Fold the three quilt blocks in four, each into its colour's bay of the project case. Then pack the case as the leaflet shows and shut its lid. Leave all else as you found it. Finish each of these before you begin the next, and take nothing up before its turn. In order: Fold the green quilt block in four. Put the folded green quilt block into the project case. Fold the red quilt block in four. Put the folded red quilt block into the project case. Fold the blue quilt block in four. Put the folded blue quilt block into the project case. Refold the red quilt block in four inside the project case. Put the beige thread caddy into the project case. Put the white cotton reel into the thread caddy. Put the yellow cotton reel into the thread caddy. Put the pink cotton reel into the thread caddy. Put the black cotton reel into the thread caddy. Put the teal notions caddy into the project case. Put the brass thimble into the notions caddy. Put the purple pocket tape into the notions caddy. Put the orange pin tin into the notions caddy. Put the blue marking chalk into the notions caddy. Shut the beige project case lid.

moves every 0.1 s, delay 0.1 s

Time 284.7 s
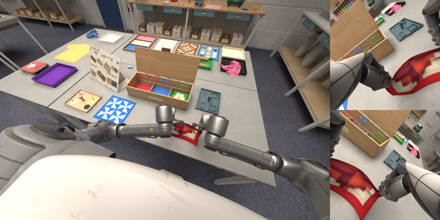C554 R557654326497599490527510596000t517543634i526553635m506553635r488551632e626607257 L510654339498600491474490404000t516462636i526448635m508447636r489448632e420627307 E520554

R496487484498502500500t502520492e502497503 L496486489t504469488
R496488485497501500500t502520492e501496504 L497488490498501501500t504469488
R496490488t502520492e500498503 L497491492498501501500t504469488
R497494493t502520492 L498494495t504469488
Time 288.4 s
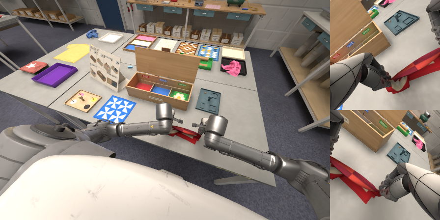C554 R558660323494598480529521593000t517543634i526553635m506553635r488551632e625608256 L509660338494598480472479406000t516462636i526448635m508447636r489448632e420626308 E520554

R504512513498500500500t502520492e498497508 L504511512498500501500t504470488
R504511512498500500500t502520492 L504511512498500500500t504470488
R503510512498500501500t502520492 L504511512498500500500t504470488
R503511512498501501500t502520492 L503511512498500501500t504470488
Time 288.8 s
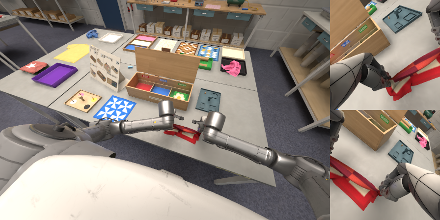C554 R559666329493597476529525593000t517543634i526553635m506553635r488551632e624607259 L511666344493597476472475407000t516462636i526448635m508447636r489448632e422626310 E520554

R504511512498500501500t502520492 L504511512498500501500t504470488
R505511512498500501500t502520492i495486494 L504511512498500500500t504470488
R504510513498500501500t502520492 L504510512498500500500t504470488
R503510513t502520492 L503510513498500501500t504470488
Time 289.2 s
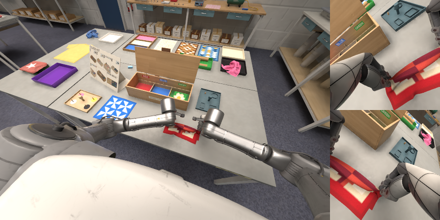C554 R561671334492596472528529591000t517543634i526553635m506553635r488551632e622608262 L513671349492596473472471408000t516461636i526448635m508446637r489448632e426625312 E520554

R504510513499500500500t502521492m500493497 L504510513498500501500t504470488
R505510513498500501500t502521491 L504509513498500500500t504470488
R504509513498500501500t502521491 L504509512498500500500t504470488
R503507510t502521491m499492496 L503508510t504470488
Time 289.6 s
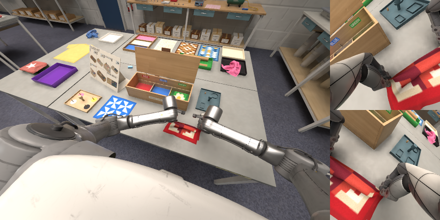C554 R563676340491595469528533590000t517543634i525552635m507553635r488551632e619608265 L515676355490595469472467410000t516461636i526448635m508446637r489448632e429625314 E520554

R502504507499501500500t502521491 L502505507500500500500t504470488
R501502503t502521491 L501501504t504470488
Rt502521491 Lt504470488
Rt502521491 Lt504470488
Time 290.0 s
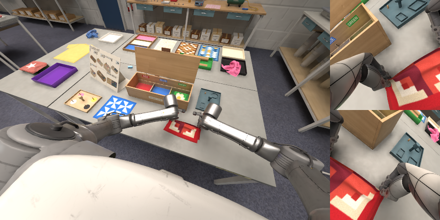C554 R564678344490594467528535589000t517543634i525552635m507553635r488551632e617608268 L516678358490594468472466410000t516461636i526448635m508446637r489448632e432624316 E520554

Rt502521491 Lt504470488
Rt502521491 Lt504470488
Rt502521491 Lt504470488
Rt502521491 Lt504470488
Rt502521491i496487494m499493496 Lt504471489m498509495
Rt501512495i498495497m499500498r500506500 Lt502481493i497504498m498502497r500494500
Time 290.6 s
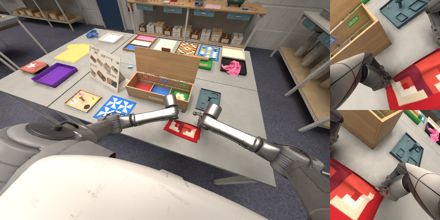C554 R564678344490594467528535589000t517543634i525552635m507553635r488551632e617608268 L516678359490594468472466410000t516461636i526448635m508446637r489448632e431624316 E520554

R500499500t499497499i499509501m500511500r500511500 L500499500t500498497i500489502m499489499r500484501
Rt498487500i498518500m500518500r500522502 Lt499508498i499483500m499487498r500481500
R500498501t497484501i499517499m500517500r500515500 L500499501t498511499i500480501m500484500r500487500
Rt498489501i500511499m500509500 Li500484499m500490500r500494499
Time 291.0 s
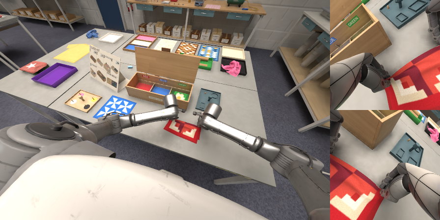C554 R564678344490594467528535589006t517540633i525561636m507563635r488564632e617608268 L516678359490594468472466410006t517461634i525440637m507437635r489434632e432624316 E520554

Ri500504500 L500499500t499504500i500495499m500496500
R500499500i500500501 L500499500
hold
R500499500t500501500 L500499500
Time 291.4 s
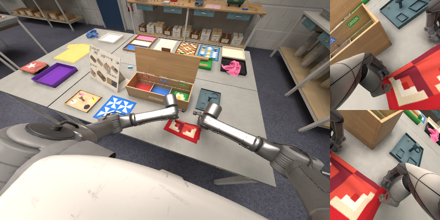C554 R564678344490594467528535589027t515529634i525572635m507572635r488572632e617607268 L516678359490594468472466410027t515471634i525427635m507428635r489428631e432624316 E520554

R500499500
hold
hold
R501497502502499500500 L501497502501500500500e501497505
R502494505503499499500e502495504 L502494504502500499500
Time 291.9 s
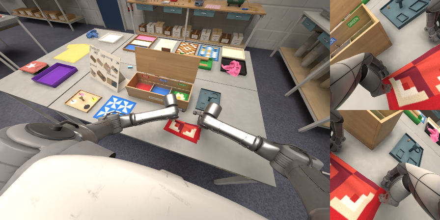C554 R564678345490594467528535589026t515530634i525572636m507572635r488572632e617607268 L516678360490594468472466410027t515471634i525428635m507428635r489428631e432624316 E520554

R502491505504500499500 L502491505503500499500
R501489503504500499500 L501488505505500499500
R500488501505500498500 L500487502505500498500
R500487500505500498500 L499487499505500498500
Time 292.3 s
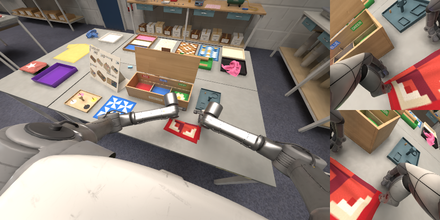C554 R565675347491596472528529591026t515530634i525572636m507572635r488572632e618606268 L517675362491596472472471409027t515471634i525428635m507428635r489428631e431622317 E520554

R499487498505500498500 L499486498506500498500
R499486498506500499500 L499486498506500498500
R499485498506500499500 L499486498505500499500
R500485498505500498500 L500486498505500499500
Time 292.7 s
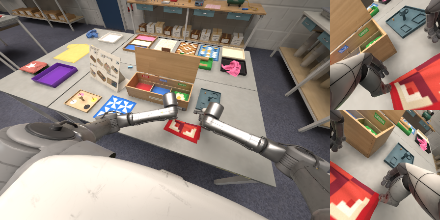C554 R565669348494598480529521593026t515530634i525572636m507572635r488572632e620606266 L517669362494598480471480406027t515471634i525428635m507428635r489428631e429623317 E520554

R500487498504500498500 L500487498504500499500
R499490498503500499500 L499490499503500499500
R499494499 L499494500
hold
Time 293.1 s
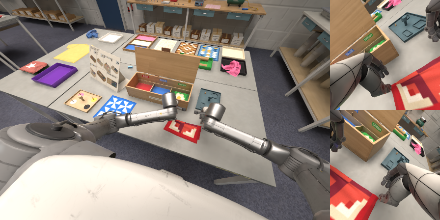C554 R565664348496599486529514595026t515530634i525572636m507572635r488572632e621605265 L517664362496599486471486405027t515471634i525428635m507428635r489428631e427623316 E520554

L500499499
hold
Rt500498500i500502499m500502500r500502500 Lt500502500i500497500m500497500r500497500
R499500496501501500500t499494500i500506500m500505500r500506500 L499498498501504500500t499506500i500494500m500494500r500493500
R497500493501503500500t499491500i500509500m500508500r500509500 L497497497501508499500t499509500i500491500m500491500r500490500
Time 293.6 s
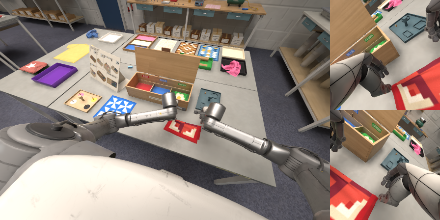C554 R565664348496599486529514595027t515529634i525572635m507573635r488572632e621605265 L517664362496599487471486405028t515471634i525427635m507428635r489427631e427623316 E520554

R495500491502504499500t498490500i500510500m500510500r500510500e498504498 L495496495501512499500t498510500i500490500m500490500r500489500
R494501490502504499500t498490500i500510500m500511500r500510500 L494496495501515499500t498511500i500489500m500489500r500489500e481488507
R494502490502505499500t498489500i500510500m500511500r500511500 L493496495501517499500t498510500i500490500m500490500r500490500
R494502490502505499500t498489500i500511500m500510500r500511500 L493496496501517499500
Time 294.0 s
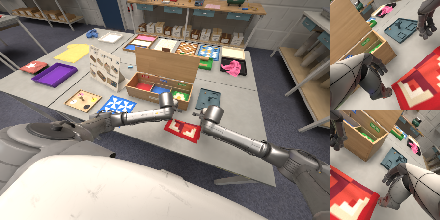C554 R563664345496599489534512593050t513518634i525584635m507584635r488584632e621607264 L515663361495599489455488411052t513483634i525415635m507415635r489414631e421620318 E520554

R495502490502505499500t498489500i500511500m500510500r500511500 L494496495501516498500
R495502490502504499500t498490500i500511500m500510500r500510500 L495496495501516498500
R496502490502504499500t498490500i500510500m500511500r500510500 L496497495501516499500
R496503490502505499500t498489499i500510500m500511500r500510499 L496497495502516499500
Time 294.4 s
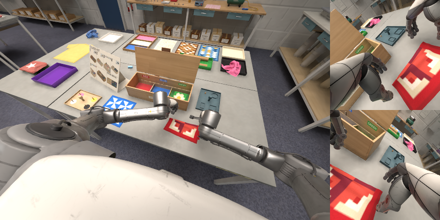C554 R561665341497600492541508591078t511504634i525598636m507598635r488599632e619611261 L513661359494600493435491425064t512489634i525409635m507409635r489408631e413614320 E520554

R496503492502505499500 L496498495501516498500
R496503493501504499500 L497499495501516498500
R497504492501503499500t500499500 L497499495500517499500
R497504493501502499500 L497499495500516499500
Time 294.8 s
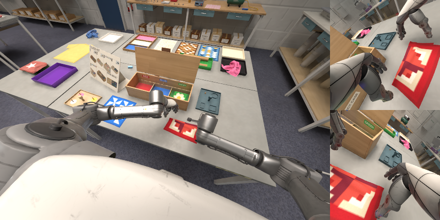C554 R560667338498600495547505588099t509494633i525608636m507608635r488608631e617614259 L511661358495600496418494443065t512489634i525409635m507409635r489408631e408609322 E520554

R497503494501502499500 L498499496500516498500
R496503494501502499500 L498499495500516498500
R496504493501502500500 L497499496500516499500
R497505493501502500500 L497499495500516499500
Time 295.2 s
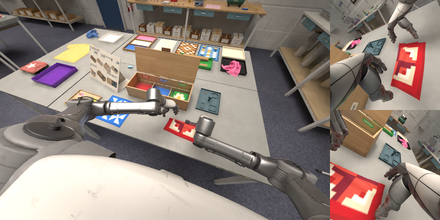C554 R558668335499600497550503587099t509493634i525608636m507609635r488609631e615617257 L510661356496600498407495465065t512489634i525409635m507409635r489408631e404602325 E520554

R498505494501502499500e497502500 L498500496499516499500
R498505495501502499500 L498500496499517499500
R497504495501502499500 L498500496500517499500
R497505495501502500500 L499500495500516498500
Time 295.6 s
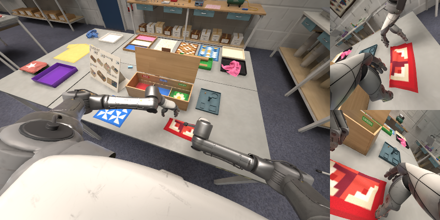C554 R557671333500600498553502585099t509493634i525608636m507609635r488609631e613618256 L509661355497600499401497489065t512489634i525409635m507409635r489408631e403595330 E520554

R497505495501502500500 L499500495500516499500
R498506495501502499500 L499500496500516499500
R499506496502502499500 L499501496500516499500
R499506496502502499500 L499501496499516499500
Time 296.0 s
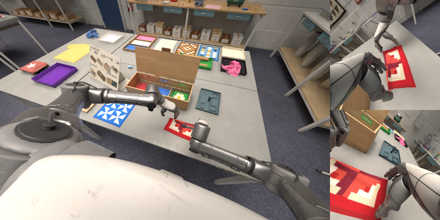C554 R556673332500600500555500583099t509493634i525608636m507609635r488609631e611621255 L509662353499600500401499513065t512489634i525409635m507409635r489408631e404588335 E520554

R499505497501502500500 L499501497499513499500
R499503498 L500500498500510500500e509492509
R499501498 L500500498500506500500
hold
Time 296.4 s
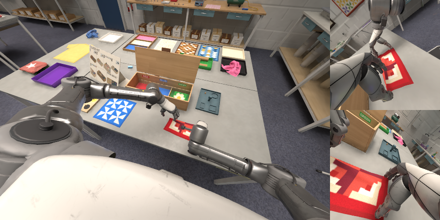C554 R556676331501600501557499582099t509493634i525608636m507609635r488609631e610622254 L508663352500600500406500533065t512489634i525409635m507409635r489408631e406584338 E520554

hold
hold
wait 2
R502499500
hold
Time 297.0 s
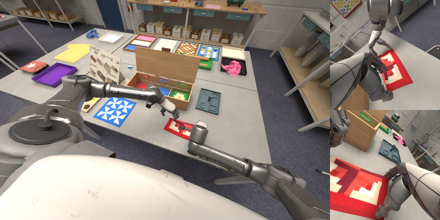C554 R555676331501600501557499582099t509493634i525608636m507609635r488609631e610622253 L508663352500600500406500534065t512489634i525409635m507409635r489408631e407583339 E520554

hold
hold
R500505498501500499500
R499511498
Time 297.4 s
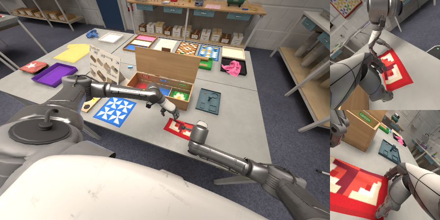C554 R556676331501600501557498582099t509493634i525608636m507609635r488609631e610622253 L508663352500600500406500534065t512489634i525409635m507409635r489408631e407583339 E520554

R499513498e497502500
R500511498501500500500e498501500
R501507498e499501500
hold
